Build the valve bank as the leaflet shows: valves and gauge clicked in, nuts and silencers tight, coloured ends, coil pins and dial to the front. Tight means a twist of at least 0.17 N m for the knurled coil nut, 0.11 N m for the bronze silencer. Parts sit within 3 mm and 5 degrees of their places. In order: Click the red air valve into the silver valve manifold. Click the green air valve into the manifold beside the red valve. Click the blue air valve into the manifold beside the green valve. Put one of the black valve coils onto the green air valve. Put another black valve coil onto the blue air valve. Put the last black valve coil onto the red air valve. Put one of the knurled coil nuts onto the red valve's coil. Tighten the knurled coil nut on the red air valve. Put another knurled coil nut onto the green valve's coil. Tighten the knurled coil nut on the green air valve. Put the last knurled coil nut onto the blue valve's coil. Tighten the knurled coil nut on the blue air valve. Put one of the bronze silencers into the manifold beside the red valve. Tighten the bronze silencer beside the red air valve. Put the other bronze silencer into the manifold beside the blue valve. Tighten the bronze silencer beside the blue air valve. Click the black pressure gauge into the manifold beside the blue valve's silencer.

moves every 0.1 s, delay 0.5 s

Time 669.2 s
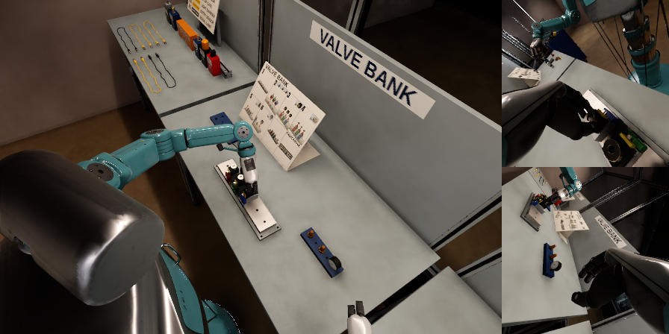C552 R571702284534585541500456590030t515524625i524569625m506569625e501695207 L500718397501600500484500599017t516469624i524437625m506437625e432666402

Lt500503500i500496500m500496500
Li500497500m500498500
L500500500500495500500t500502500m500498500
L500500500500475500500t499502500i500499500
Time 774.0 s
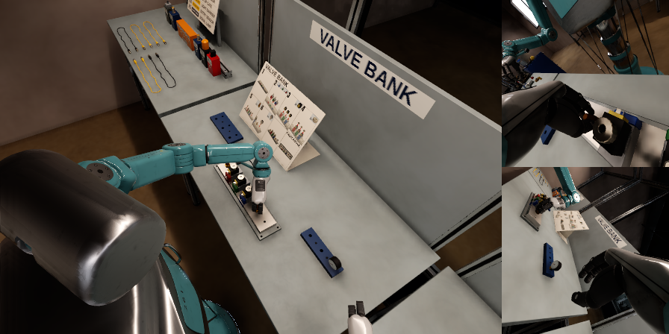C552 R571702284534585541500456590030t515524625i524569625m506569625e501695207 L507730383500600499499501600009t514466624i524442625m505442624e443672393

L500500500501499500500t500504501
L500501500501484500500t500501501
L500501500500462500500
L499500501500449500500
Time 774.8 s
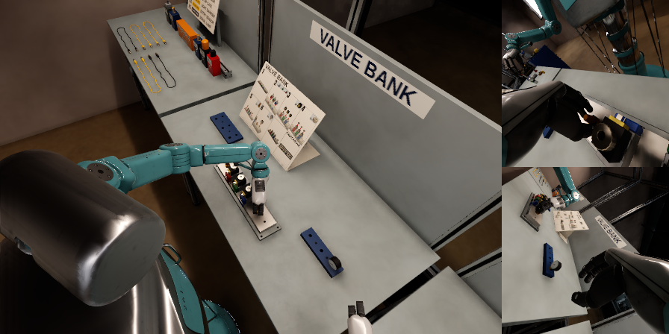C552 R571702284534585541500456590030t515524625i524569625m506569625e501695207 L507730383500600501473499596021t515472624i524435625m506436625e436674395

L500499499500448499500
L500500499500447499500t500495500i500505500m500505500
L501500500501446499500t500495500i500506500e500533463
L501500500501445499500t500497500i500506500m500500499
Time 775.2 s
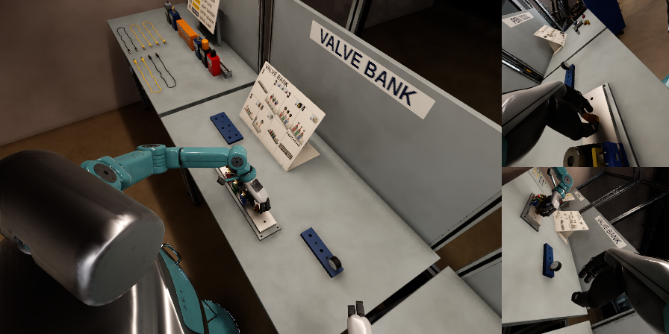C552 R571702284534585541500456590030t515524625i524569625m506569625e501695207 L507730383499600501417498556021t515471624i524435625m506436625e421677397

L500500500501444500500t501496499i499502499m500502499
L500500501501468500500t502489496i498503498m500505498
L500500501501512500500t503482493i498506497m499508497
L500500501501543501500t503484494
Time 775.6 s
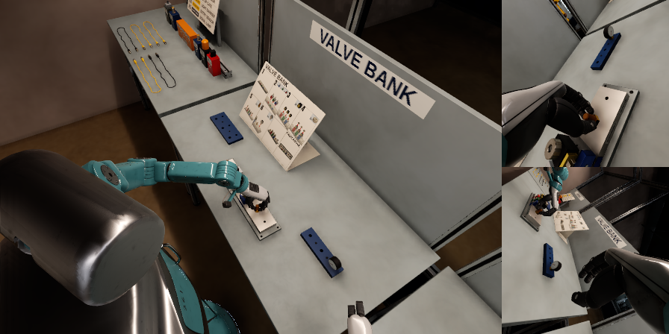C552 R571702284534585541500456590030t515524625i524569625m506569625e501695207 L507730383499600499402499482011t515466625i524440626m506440626e412685390

L500500501500554501500t502483494
L500500500500555500500t501483494i498508497m500507497
L500500500500555500500
L500500500499554500500
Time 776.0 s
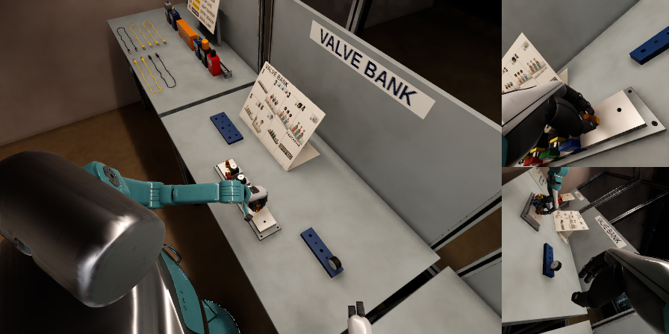C552 R571702284534585541500456590030t515524625i524569625m506569625e501695207 L507730383500600500421500439008t515465624i524442625m506442625e416695376

L500500500499553500500
L500500500499553500500
L500500500499554500500
L500500499500555500500
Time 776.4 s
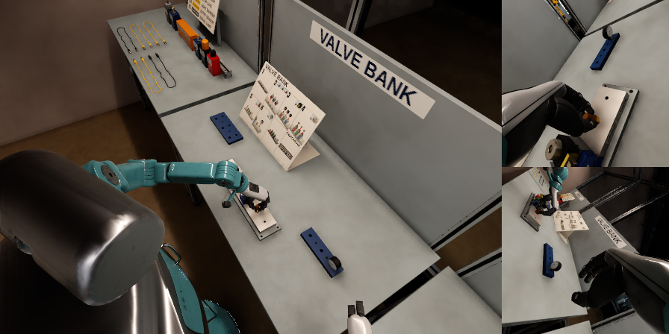C552 R571702284534585541500456590030t515524625i524569625m506569625e501695207 L507730383499600501400499504007t516464624i524442625m505442625e412686389

L500500499500555500500
L500500499500547500500t500490496i499505498m500504498
L500499499500525500500t500498500i500501500m500501500
L500500499501499500500t500501500i500499500m500499500
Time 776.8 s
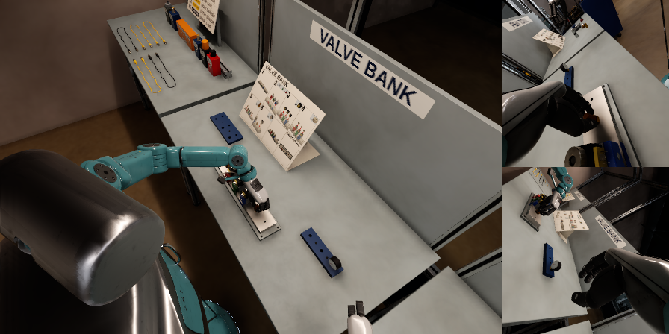C552 R571702284534585541500456590030t515524625i524569625m506569625e501695207 L507730383499600500432499573007t516464624i524442625m506442625e421677397

L500500499501472500500t500501500i500498500m500498500
L500500500501454500500t500501499i500497500m500497500
L499500501500446500500t501501499i500497500m500496500
L500500501500444500500t501504499i500495500m500495500
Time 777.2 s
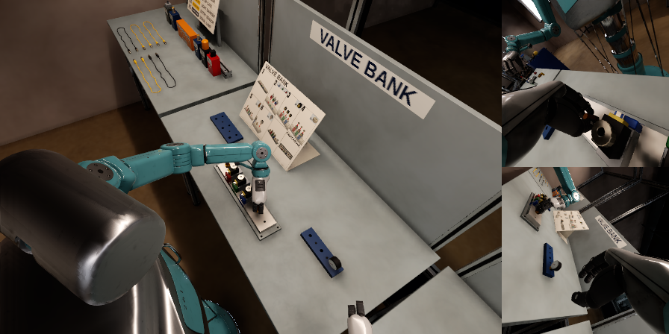C552 R571702284534585541500456590030t515524625i524569625m506569625e501695207 L508730383500600499496501600007t516465624i524442625m506443625e442672394

L500500500500445499500t500504500
L501500499500447498500t499497500i500504500m501504500e465516490
L501499500500448498500t499496501i500504501m501504501
L500499500500447499500i500505500e485527474
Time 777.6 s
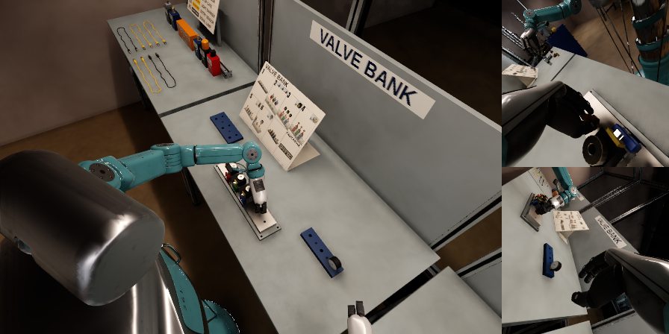C552 R571702284534585541500456590030t515524625i524569625m506569625e501695207 L507730383499600501445499583013t516467624i524439625m506440625e428676396

L501499500501446499500t500496500i500506500m500505500
L501499500501444499500t500497500i500507500m500501500
L501499501501444500500t501496499i500502499m500503499
L500499501501454500500t502488496i499503498m499505497
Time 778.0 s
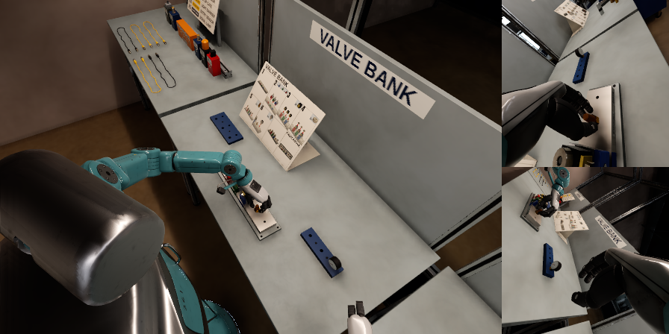C552 R571702284534585541500456590030t515524625i524569625m506569625e501695207 L507730383499600500404499529015t516469624i524438625m506438625e415679395

L500500501502493500500t503482494i498505497m499509496
L500500501501533500500t503481493i498507497m499509495
L500499502501552500500t503481493i498508497m500509496
L500499501500555499500
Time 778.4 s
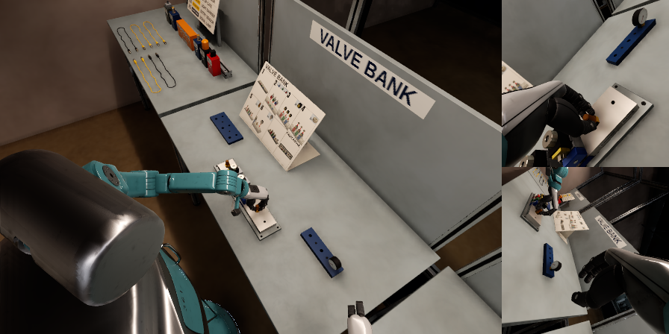C552 R571702284534585541500456590030t515524625i524569625m506569625e501695207 L508730383500600499418499443009t514467625i524444626m507441626e416695377

L500499501500554499500t500482493
L500499501500553500500
L500499501500553500500
L501499501499553500500
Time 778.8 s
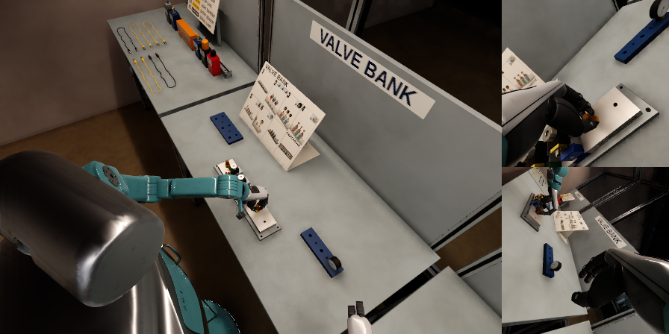C552 R571702284534585541500456590030t515524625i524569625m506569625e501695207 L507730383499600500406499467007t516464624i524443625m506442625e413691383

L501499501499554500500
L501499500499556500500
L501499500500556500500
L500499499500553500500
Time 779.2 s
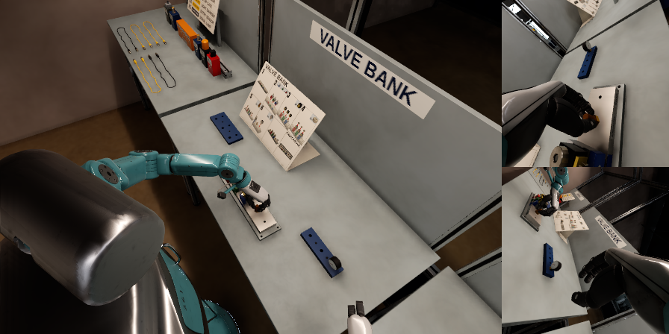C552 R571702284534585541500456590030t515524625i524569625m506569625e501695207 L507730383499600501406499534007t516464624i524443625m506441625e413681394

L500499499500535500500t496488496i498507497m500506497
L499499499500514500500
Lt493485495i498509497
L499499500t493483494m500506497
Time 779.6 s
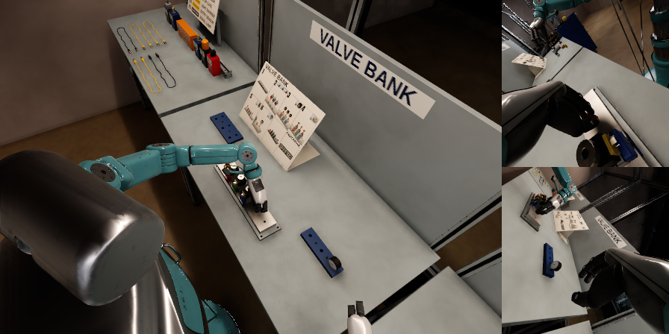C552 R571702284534585541500456590030t515524625i524569625m506569625e501695207 L508730383500600500468500595007t518464624i524442625m506442625e435674395

Lt493482493i499510496
Lt495486495i499508497m500505498
L499499500500497501500t497495498i499503499m500502499
L499499500500491501500t500501500i499499500m500499500
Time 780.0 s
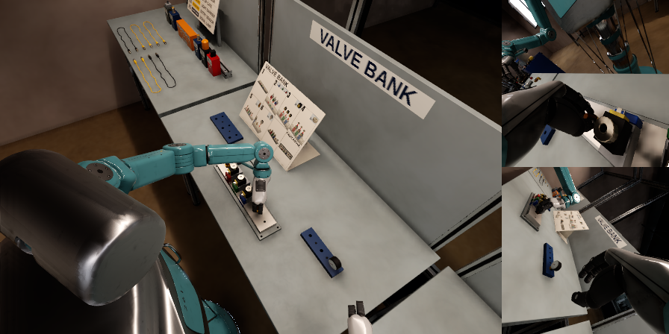C552 R571702284534585541500456590030t515524625i524569625m506569625e501695207 L508730383501600500499500600007t520464624i523442625m506444625e443672393

L499500500501475500500t500502500i499498500
L500500500501459500500t500502500i500498500m500498500
L500500500500452500500t500502500i500497500m500497500
L500500500500450499500t500505500i500495500m500494500
L500500500500449499500t498507500i500492500m500490500
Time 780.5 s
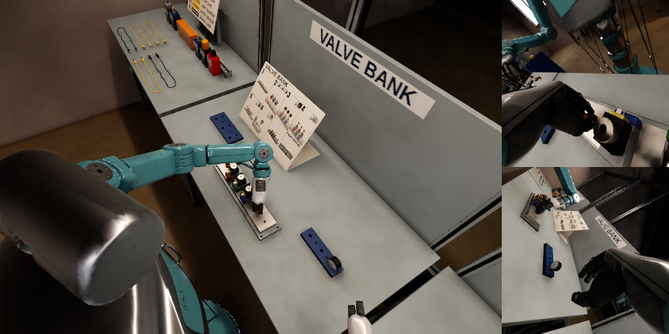C552 R571702284534585541500456590030t515524625i524569625m506569625e501695207 L508730383500600500493500600008t520465624i524442625m505443625e442672393

L500499500500449499500t497507500m501492500
L500499500500450499500t496504500
L500500499500450499500t497502500e481519484
L501500499500450499500
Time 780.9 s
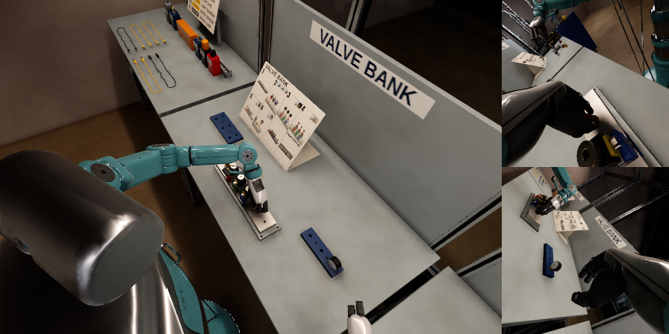C552 R571702284534585541500456590030t515524625i524569625m506569625e501695207 L507730383499600501434499575014t520468624i523438625m506439625e424677396

L501500500500451499500
L500501501501461499500
L500503500501473499500
L500505500502481499500
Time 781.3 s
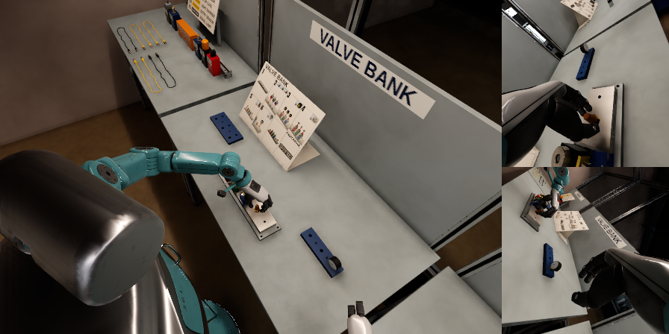C552 R571702284534585541500456590030t515524625i524569625m506569625e501695207 L507730383499600500401499511027t516474624i523432625m506431625e412681393

L500505500502483499500
L499505499501483499500
L499505499501484499500t499497500i500502500m500502500
L500504500501490499500t499495500i500505500m500505500
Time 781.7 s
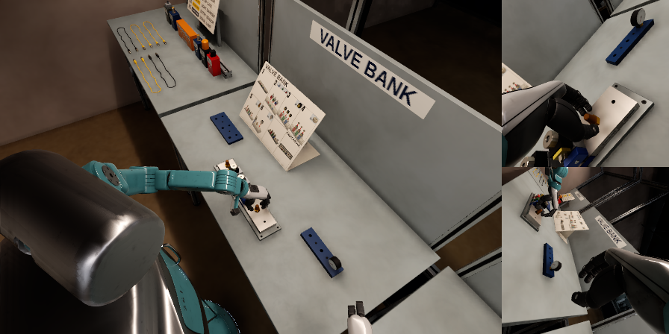C552 R571702284534585541500456590030t515524625i524569625m506569625e501695207 L507730383500600500409500459028t516475624i523432625m507431625e413690385

Lt500495500
L500500500500501500500t500495500i500505500m500505500
Lt500501500i500505500m500505500
L501500500500502500500t500501500i500505500m500505500
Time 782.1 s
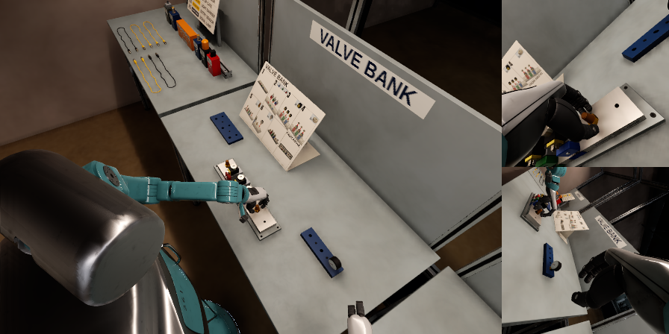C552 R571702284534585541500456590030t515524625i524569625m506569625e501695207 L507732383502600502424503435027t516474624i523432625m507432625e415696375

L501500500500503500500i500506500m500505500
L500500500500509500500t500498500i500501500m500502500
L499500500500515500500t501486496i499505498m500504498
L499501499500519500500t503474491i498511495m499509495
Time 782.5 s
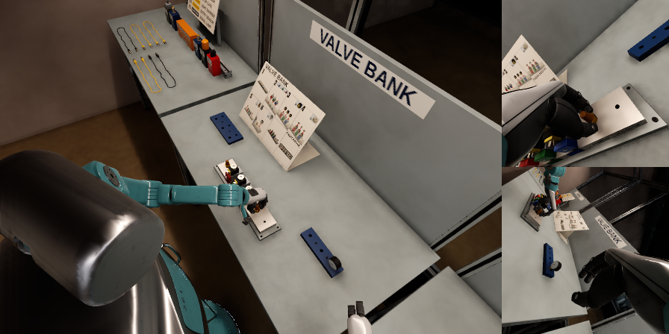C552 R571702284534585541500456590030t515524625i524569625m506569625e501695207 L507733383502600503426503433018t515470625i523437626m507437625e416696375

L500500499500520500500t503471489i498515494m499512494
L500500500500520500500t502478492i498513495m499509495
L500499500500520500500t501476490i497515494m500509495
L500499499500520500500t501473489i497517494m500509495
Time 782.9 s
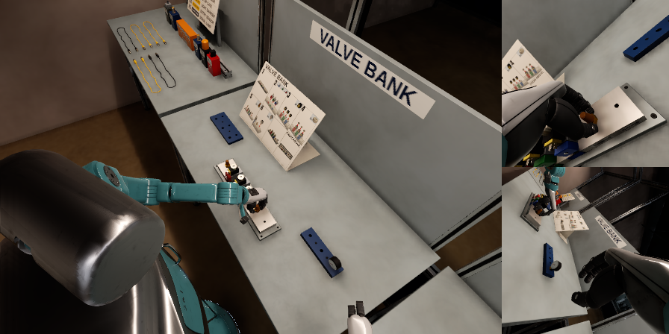C552 R571702284534585541500456590030t515524625i524569625m506569625e501695207 L508733383503600503420504440016t515472625i524440626m507441626e415695376

L500499499499520500500t500470487i497519492m500511494
L501499498499520500500t499471487m499510495
L501499498500519500500t498471487
L500499498500513500500t497471487
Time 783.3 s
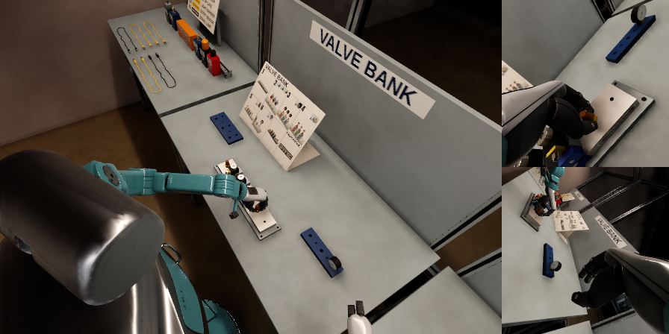C552 R571702284534585541500456590030t515524625i524569625m506569625e501695207 L507733384503600502405503469011t518467624i524439626m506444624e410689385

hold
hold
L500499498500494500500t497476491i497516494m500507497
L500499498500487500500t498491497i499506498m500503499
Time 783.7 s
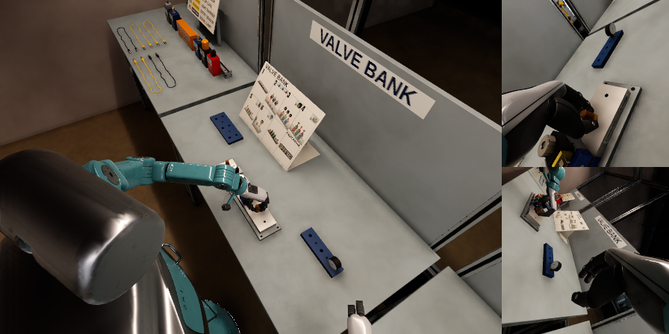C552 R571702284534585541500456590030t515524625i524569625m506569625e501695207 L507733384503600501400503497010t519467624i524439626m506444624e410683392

L500499498499486501500t500501500i500499500m500499500
L500498498499490502500t501501500
L501496499500499503500t501502500i500498500m500499499
L501494499500507502500t501502500i500498500m500499499
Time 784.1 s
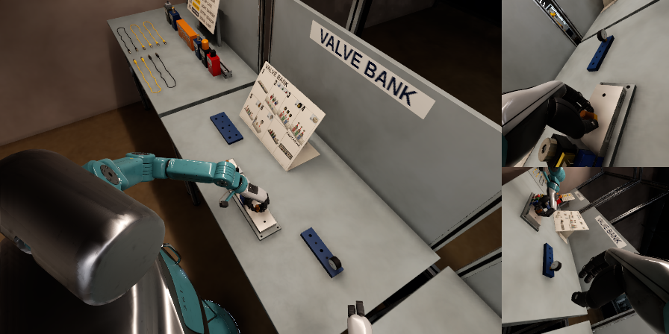C552 R571702284534585541500456590030t515524625i524569625m506569625e501695207 L507733384503600501400503498010t519467624i524438626m505444624e410683392

L500493500500512501500t500504500i500495500m500495500
L500493500500513501500t499506500i500494500m501489501
Lt498505500m501489501
L500498501500503500500t497503500i499498499m501493500
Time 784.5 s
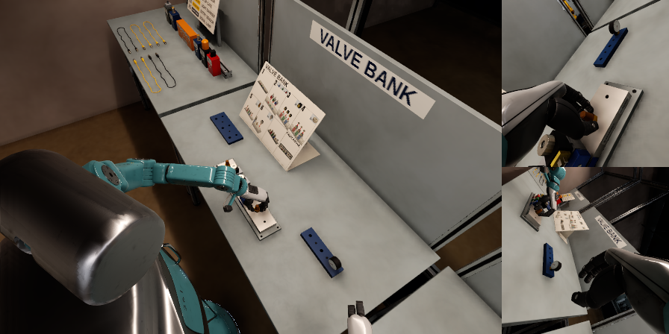C552 R571702284534585541500456590030t515524625i524569625m506569625e501695207 L507732383501600501401501486015t518470624i525437626m505442625e411685390

Lm500498500
hold
L500501500500498500500t499499500i500501500m500501500
L500502499500492500500t500495499
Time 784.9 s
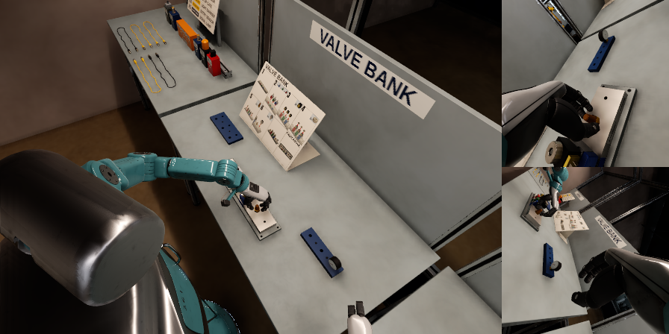C552 R571702284534585541500456590030t515524625i524569625m506569625e501695207 L508730383500600501400500501026t518474624i525432626m506435625e412682393

L500503499500486499500t500499500
L500503499500483498500t500494499i500502500m500502500
L500504500500482499500t500502500i500500501m500501500
L500504500500482499500t500496500i500502500m500502500
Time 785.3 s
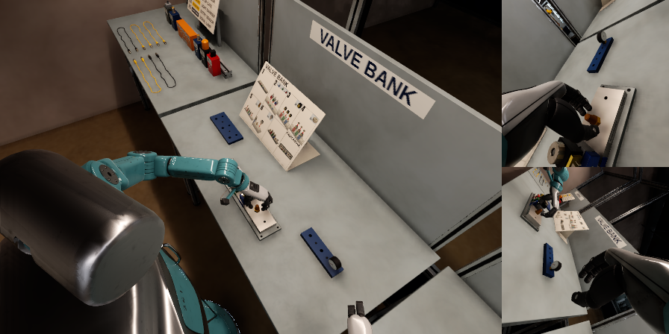C552 R571702284534585541500456590030t515524625i524569625m506569625e501695207 L508730383500600501400500502030t516476624i524431625m506431625e412682393

L500504500500482499500t500503501i500499500m500499501
L500504500501482499500
L500504500501483499500t500500501i500503500m500502500
L500503499501490499500t500496500i500505500m500505500
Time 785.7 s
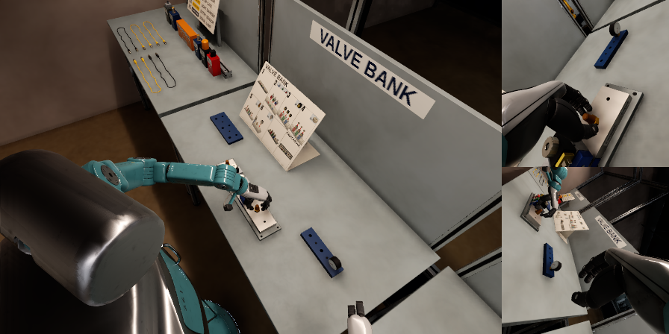C552 R571702284534585541500456590030t515524625i524569625m506569625e501695207 L508731383501600500402501478024t516472624i524432625m506432625e411686388

Lt500495500
L500501500500501500500t500494500i500505500m500505500
L500501500500502500500t500500499i500505500m500505500
L500501500500502500500i500505500m500505500
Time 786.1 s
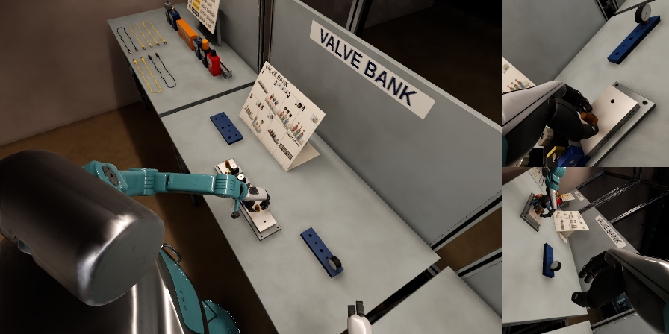C552 R571702284534585541500456590030t515524625i524569625m506569625e501695207 L508732383503600501410503456027t515474624i524432625m506432626e412691383

L500501500500503500500i500505500m500505500
L500500500500509501500t500491499i499503499m500502499
L499500500500516501500t502478494i498508497m500507496
L499500500500520500500t503468488i497513494m499512493
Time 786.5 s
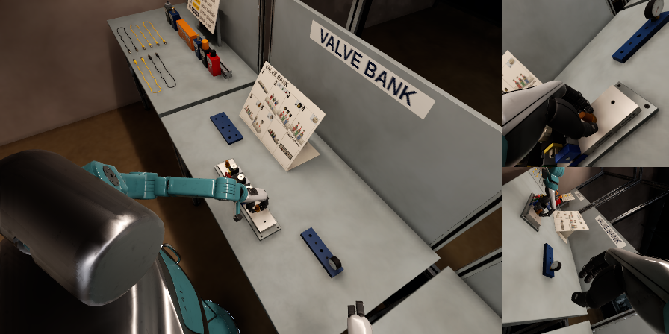C552 R571702284534585541500456590030t515524625i524569625m506569625e501695207 L508733383503600502412504452018t515471625i524438625m506437625e412692381

L500500500500520499500t502474491i498513495m499510495
L501500500500520500500t501478492i498513495
L501500500500520500500t500477491i498514494
L501500500499520500500t499474489i497516493m501510495
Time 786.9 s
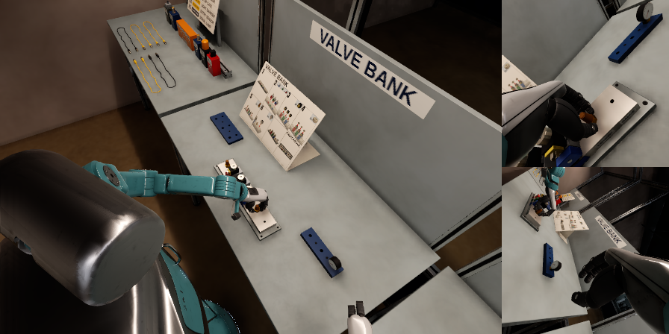C552 R571702284534585541500456590030t515524625i524569625m506569625e501695207 L508733383503600501407503464014t516469624i524440626m506440625e411690384

L500500499499520500500t498471488i497518493m501510495
L500499499500520500500t497470486i496519492m501510494
L500499498500519500500t495471487
L501499497499512500500t493472487i496520492
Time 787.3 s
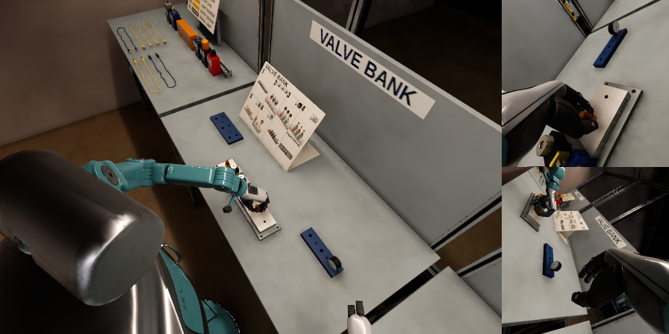C552 R571702284534585541500456590030t515524625i524569625m506569625e501695207 L507733383503600501401503489012t518468624i524439626m505443624e410686389

hold
Lt490472487i497521491m500508495
hold
L500500499500500500500t489472488
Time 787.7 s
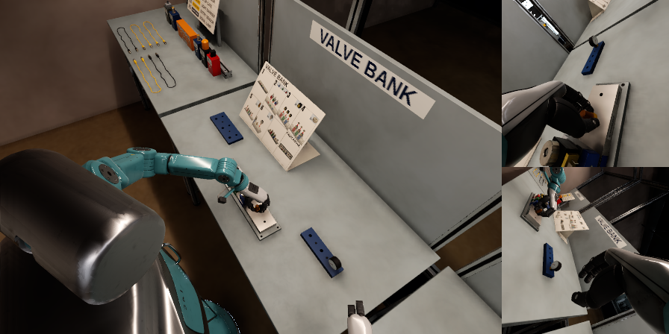C552 R571702284534585541500456590030t515524625i524569625m506569625e501696207 L507733384503600500402503518010t523466624i524438626m506444624e411680395

Lt488472487
hold
Lt487472487i499522491m500508496
L500500500500500500500
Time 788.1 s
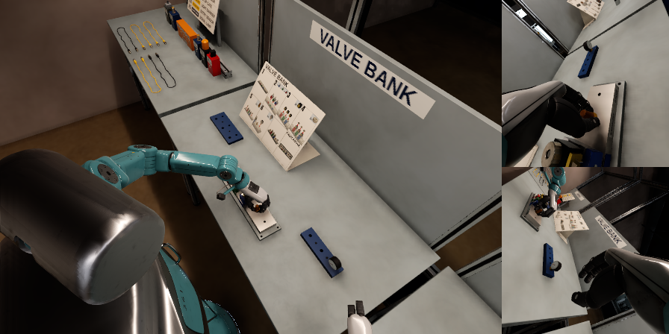C552 R571702284534585541500456590030t515524625i524569625m506569625e501695207 L508733384503600499403503524010t524466623i522437626m506444624e412678396

Lt486472487
Lt486472487i496519493
hold
Lt488473488i496517494
L501500499500497500500t495487496i499509497m500504498
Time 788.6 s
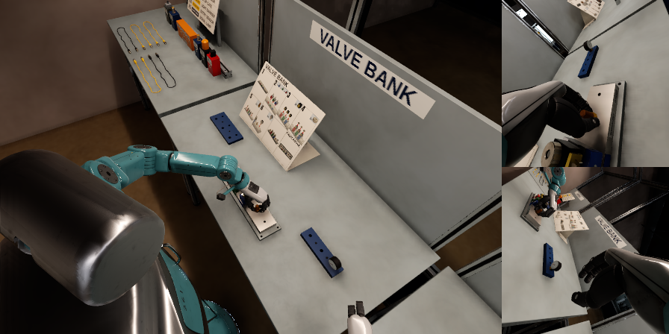C552 R571702284534585541500456590030t515524625i524569625m506569625e501695207 L508733384503600499403503524009t523466623i523438626m505444624e412678396

L501500498500491500500t501500500i501501500m500501500
L501499497500488501500t501501500i500499500m500499500
L501499497500489502500t501501500i500498500m500498500
L501497498500495502500t500501499i500498499m500497499
L501495498500504502500t500502499i500497499m500496499
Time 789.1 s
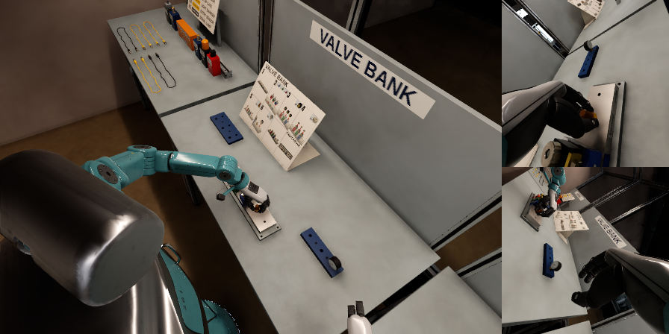C552 R571702284534585541500456590030t515524625i524569625m506569625e501695207 L507733384503600500403503523009t521466624i525439626m505444624e412678396

L501493498500511502500t497507500i499493500m501489501
L500493500500513501500t495507500i499494500m501488501
L500494501500510500500t495505501m501492502
Lt496502500i499499500
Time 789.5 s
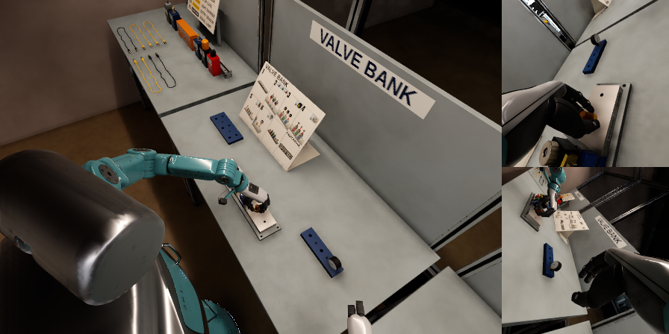C552 R571702284534585541500456590030t515524625i524569625m506569625e501696207 L508733383502600501400502508014t522469624i526437626m505442624e412681394

hold
Lm501501500
hold
L500500500500498500500t499498500i500501500m500502499
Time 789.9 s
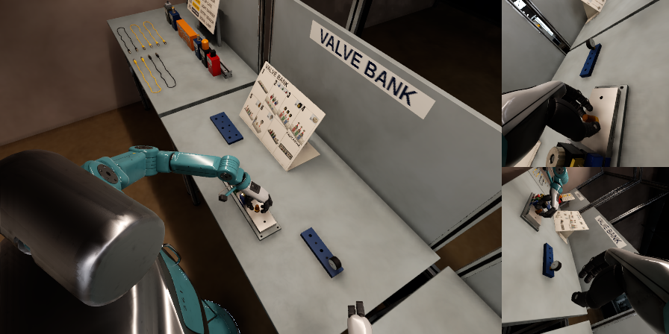C552 R571702284534585541500456590030t515524625i524569625m506569625e501695207 L508730383500600501403500523029t519475624i525431625m505431625e414677397

L500500500500494500500t500492498i499504499m500505498
L500500500500483500500t500499500i500501500m500502499
L500500500500470500500t501493499i499504499m500504499
L500501499500468499500t500505501i500498500m500498501
L500503499500475499500t499503501i500499500
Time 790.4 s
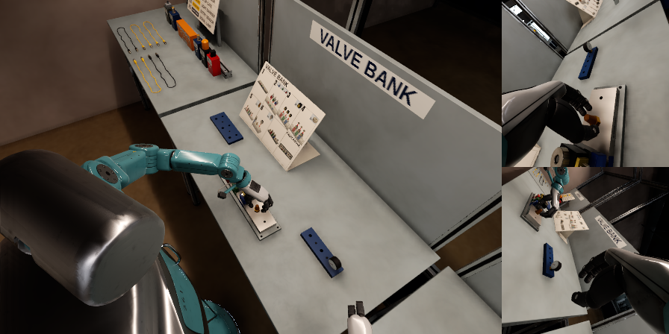C552 R571702284534585541500456590030t515524625i524569625m506569625e501695207 L508730383500600501403500525030t516476624i524431625m506430626e414677397

L500505500500481499500t499504501i501498501
L500505500500482498500
L499505500501483498500
L499505499501483499500
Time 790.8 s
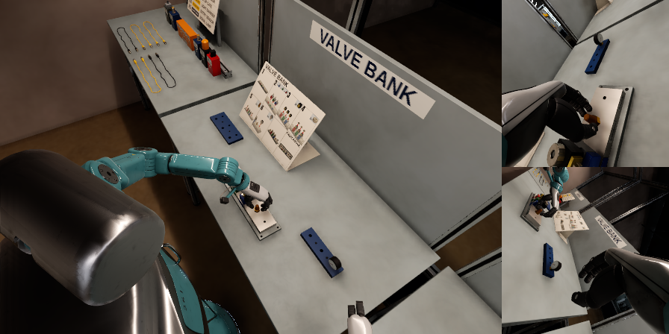C552 R571702284534585541500456590030t515524625i524569625m506569625e501695207 L508730383500600500400500500023t516472623i523433625m506434624e412681394

L500504499501488499500t500495500i500505500m500505500
hold
Lt500495500i500506500
L500500500500502500500t500501500i500506500m500505500
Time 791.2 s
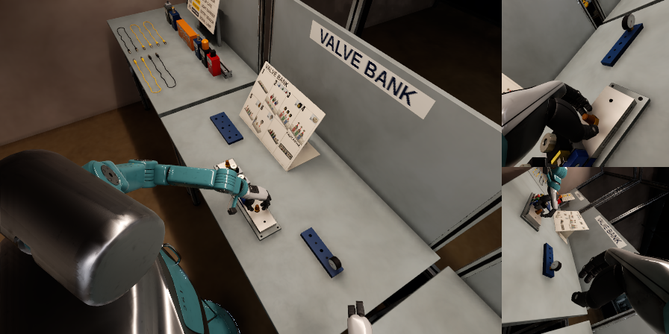C552 R571702284534585541500456590030t515524625i524569625m506569625e501695207 L508731383502600500405502468028t515475624i524432625m506432625e412687388

Li500506500m500505500
L500500500500502500500i500506500m500505500
L500500500500507500500t501493499i499503499m500502499
L499501500500514500500t502482495i498507497m499507496
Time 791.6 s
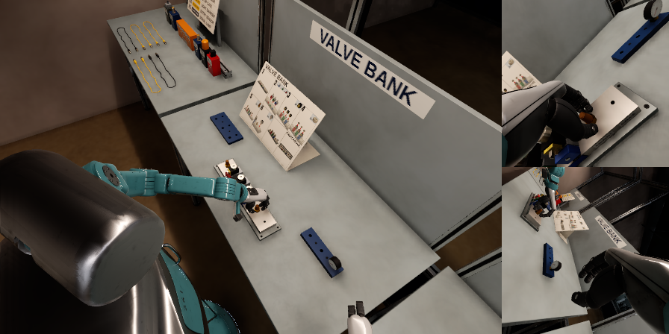C552 R571702284534585541500456590030t515524625i524569625m506569625e501695207 L508733383503600501412504452020t515471624i524436626m506436625e412691383

L499501500500518500500t503472490i497512494m499511494
L500500500500519500500t503470488i497516493m499513493
L500500500500520500500t502470487i497517492m500513493
L500499500500520500500i497518493m500513494
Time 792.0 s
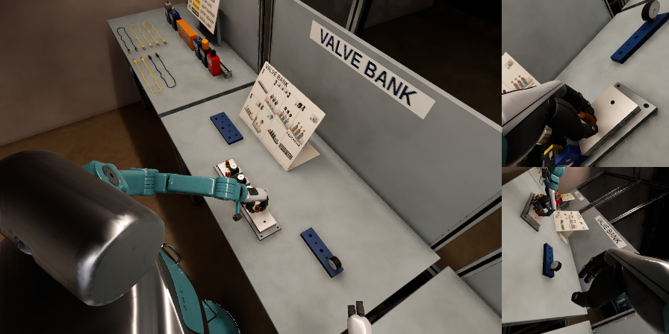C552 R571702284534585541500456590030t515524625i524569625m506569625e501695207 L508733383504600501411504454017t515473624i524441626m506440626e412690383

L500499499500520500500
L501499498499520500500t498471488i496519492
L500499498499520500500
L500499498500520500500t494472488
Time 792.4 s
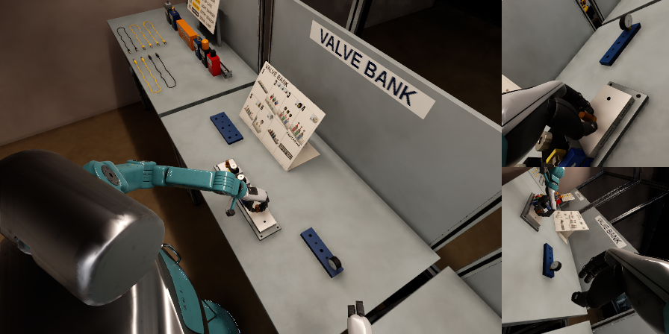C552 R571702284534585541500456590030t515524625i524569625m506569625e501695207 L508733383504600501403504476012t517468624i524440625m506441624e410686389

L500499497500515500500
L500499497
Lt490473488i495519492m500509495
L500499497499501500500
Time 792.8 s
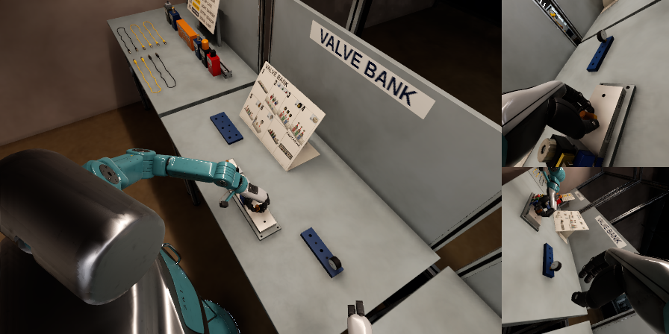C552 R571702284534585541500456590030t515524625i524569625m506569625e501695207 L508733384504600500400504509010t522467623i525440625m505443624e411678396

Lt488473488
hold
L500500500500500500500
Lt487473487
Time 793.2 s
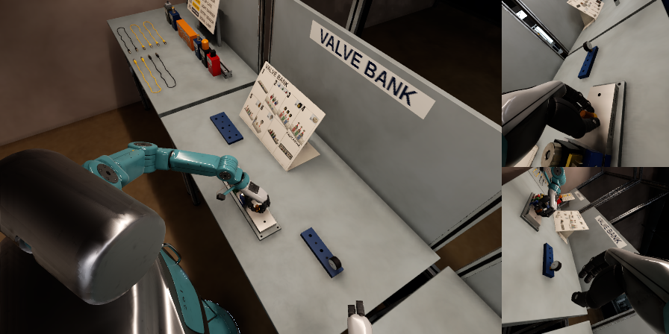C552 R571702284534585541500456590030t515524625i524569625m506569625e501695207 L508733384504600500403504525009t524466623i525440625m505445624e412676398

hold
Lt486473487
hold
L500500499500498500500t492485494i499512496m501505497
L500499498500492501500t500499500i500501500m500501500
